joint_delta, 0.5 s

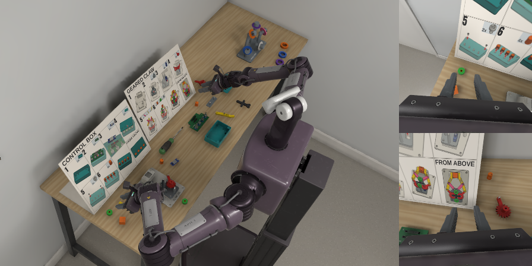R joints 43 86 -83 86 -1 5 -95, 527 -527 85, 74 9 -67, 12 -99 0, 34. L joints 80 63 -111 118 -37 -51 -44, 508 254 115, 63 12 -77, 18 -98 0, 36. Torso joints 793. Base. Camera 35 915 1674, 18 -58 -79, -88 -45 13

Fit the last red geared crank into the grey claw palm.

R548402448245512620538500 L500500499500502500499500 B500500500
